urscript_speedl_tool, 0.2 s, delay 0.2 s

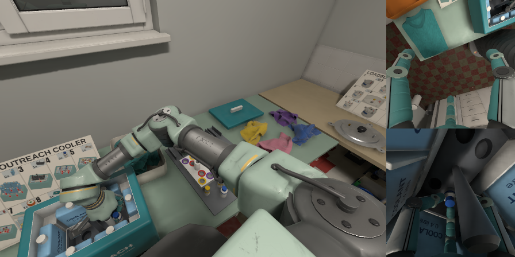R -283 632 242, 3 99 10, -55 -6 83, 26, tips 0 -22 146, 18 10 146, -18 11 147. L -603 190 -67, 0 100 0, 79 0 62, 142, tips 0 82 147, 71 -41 147, -71 -41 147. Base. Head -38 41. Camera 732, 0 66 75, 100 0 0

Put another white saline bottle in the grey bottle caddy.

speedl(in_tool([-0.007, 0.006, -0.097, 0.00, 0.00, 0.00]), a=5) # right
rq_move(206) # right
set_thumb([0.000, 0.000, 0.000]) # right
set_index([0.005, -0.001, 0.000]) # right
set_middle([-0.006, -0.001, -0.001]) # right
speedl(in_tool([0.000, 0.000, 0.000, 0.00, 0.00, 0.00]), a=5) # left
rq_move(0) # left
set_thumb([0.000, 0.000, 0.000]) # left
set_index([0.000, 0.000, 0.000]) # left
set_middle([0.000, 0.000, 0.000]) # left
set_base([0.000, 0.000, 0.00])
set_head([0.00, 0.00])
